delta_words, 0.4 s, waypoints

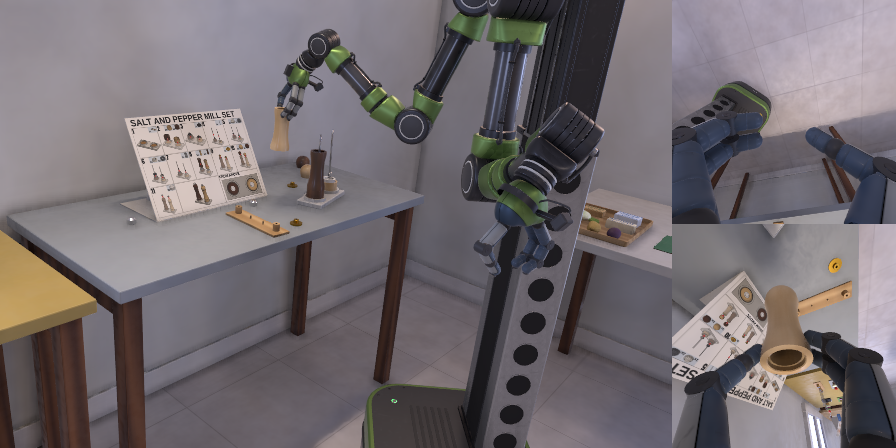R -132 306 1756, -33 92 -19, 47 -1 -88, 42, tips 0 -29 144, 12 29 146, -12 31 146. L 311 372 851, 0 100 0, -87 0 -48, 42, tips 0 30 129, 12 -29 131, -12 -29 131. Base. Camera 605, 3 35 94, 100 -9 0

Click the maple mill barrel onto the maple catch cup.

R right 80 up 50 away 100 tipaway 1 cw 5 close 14t500523492i500480494m500479494 L right 0 open 1t500500500i500500500m500500499 B500500500
